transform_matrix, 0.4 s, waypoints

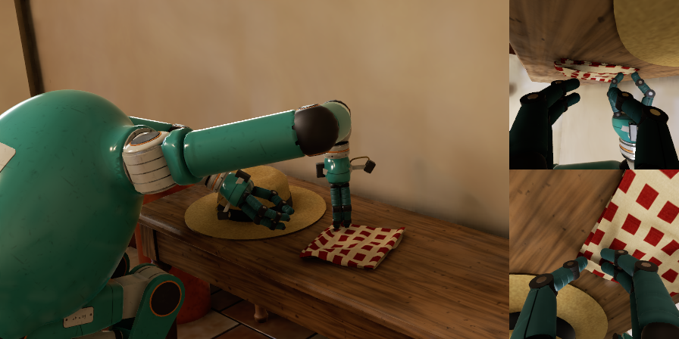R 537 -352 485, -4 -6 -100, -65 -75 7, 18, tips 0 -18 145, 12 17 147, -12 17 147. L 406 -309 528, 46 -74 -50, 85 53 0, 40, tips 0 29 146, 12 -28 147, -12 -28 147. Camera -741 -1545 1243, 62 71 -34, 73 -68 -8
right matrix: 0.755 -0.655 -0.041 0.537 -0.656 -0.753 -0.058 -0.352 0.007 0.070 -0.998 0.485; gripper: 0.018; thumb: 0.000 -0.018 0.145; index: 0.012 0.017 0.147; middle: -0.012 0.017 0.147
left matrix: -0.260 0.851 0.457 0.406 0.423 0.526 -0.738 -0.309 -0.868 0.002 -0.496 0.528; gripper: 0.040; thumb: 0.000 0.029 0.146; index: 0.012 -0.028 0.147; middle: -0.012 -0.028 0.147

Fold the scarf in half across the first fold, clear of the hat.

right matrix: 0.755 -0.655 -0.041 0.537 -0.656 -0.753 -0.058 -0.352 0.007 0.070 -0.998 0.481; thumb: 0.000 -0.017 0.146; middle: -0.012 0.018 0.147
left index: 0.012 -0.027 0.147
